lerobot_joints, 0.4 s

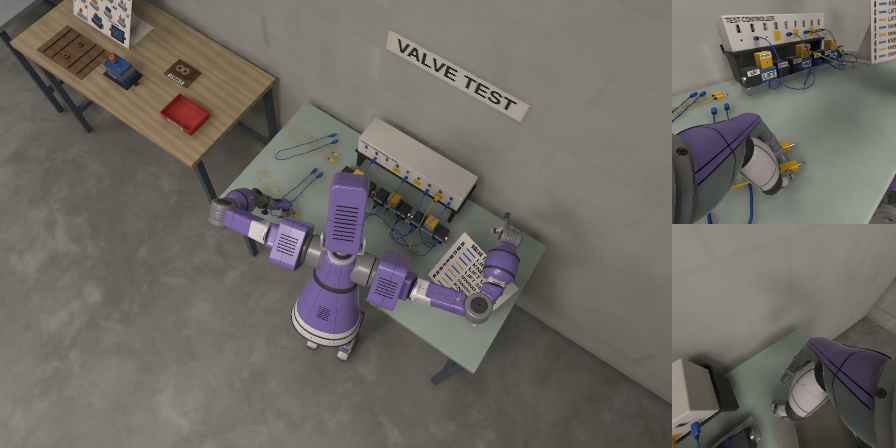R joints 61 101 -41 95 96 -66 78, 421 -522 325, 30 54 -79, 38 -82 -42, 14, tips 15 27 124, 15 68 125, 7 43 74, -10 40 66. L joints 46 84 -77 94 151 -35 -72, 294 340 15, -25 -36 -90, -82 58 0, 1, tips 16 -35 122, 16 -59 123, 7 -43 70, -10 -40 62. Torso joints 495. Base. Camera -582 -171 2198, 39 12 -91, 35 -94 2
{"right_j1.pos": 61.3, "right_j2.pos": 101.3, "right_j3.pos": -40.5, "right_j4.pos": 94.6, "right_j5.pos": 96.1, "right_j6.pos": -65.5, "right_j7.pos": 78.3, "right_grip.pos": 14, "right_thumb_x.pos": 15.2, "right_thumb_y.pos": 26.8, "right_thumb_z.pos": 123.8, "right_index_x.pos": 15.2, "right_index_y.pos": 68.0, "right_index_z.pos": 125.1, "right_middle_x.pos": 6.6, "right_middle_y.pos": 43.3, "right_middle_z.pos": 73.5, "right_ring_x.pos": -9.9, "right_ring_y.pos": 39.7, "right_ring_z.pos": 66.1, "left_j1.pos": 45.8, "left_j2.pos": 84.3, "left_j3.pos": -76.8, "left_j4.pos": 93.9, "left_j5.pos": 151.3, "left_j6.pos": -34.9, "left_j7.pos": -72.2, "left_grip.pos": 1, "left_thumb_x.pos": 15.6, "left_thumb_y.pos": -34.9, "left_thumb_z.pos": 122.5, "left_index_x.pos": 16.0, "left_index_y.pos": -58.6, "left_index_z.pos": 123.4, "left_middle_x.pos": 6.6, "left_middle_y.pos": -43.3, "left_middle_z.pos": 70.3, "left_ring_x.pos": -9.8, "left_ring_y.pos": -40.2, "left_ring_z.pos": 62.1, "t1.pos": 495.3, "forward.pos": 0.0, "left.pos": 0.0, "turn_left.pos": 0.0}

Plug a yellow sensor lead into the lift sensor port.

{"right_j1.pos": 61.3, "right_j2.pos": 101.3, "right_j3.pos": -40.5, "right_j4.pos": 94.6, "right_j5.pos": 96.1, "right_j6.pos": -65.5, "right_j7.pos": 78.3, "right_grip.pos": 14, "right_thumb_x.pos": 15.4, "right_thumb_y.pos": 26.7, "right_thumb_z.pos": 123.8, "right_index_x.pos": 15.1, "right_index_y.pos": 67.6, "right_index_z.pos": 125.0, "right_middle_x.pos": 6.6, "right_middle_y.pos": 43.4, "right_middle_z.pos": 73.7, "right_ring_x.pos": -9.9, "right_ring_y.pos": 39.8, "right_ring_z.pos": 65.4, "left_j1.pos": 46.2, "left_j2.pos": 85.2, "left_j3.pos": -76.5, "left_j4.pos": 95.0, "left_j5.pos": 150.6, "left_j6.pos": -35.1, "left_j7.pos": -71.0, "left_grip.pos": 0, "left_thumb_x.pos": 16.8, "left_thumb_y.pos": -50.4, "left_thumb_z.pos": 116.6, "left_index_x.pos": 19.0, "left_index_y.pos": -42.6, "left_index_z.pos": 117.4, "left_middle_x.pos": 6.7, "left_middle_y.pos": -43.4, "left_middle_z.pos": 66.1, "left_ring_x.pos": -9.8, "left_ring_y.pos": -40.2, "left_ring_z.pos": 58.2, "t1.pos": 495.3, "forward.pos": 0.0, "left.pos": 0.2, "turn_left.pos": 0.0}
